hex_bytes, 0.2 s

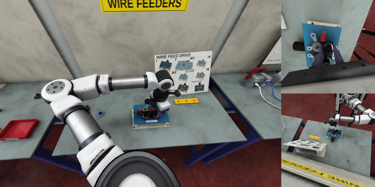R 91 493 326, 0 100 0, 40 0 -92, 32. Base. Head -4 47. Camera 600, 0 73 69, 100 0 0

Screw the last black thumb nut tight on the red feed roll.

800800800800800800D95800800800800800
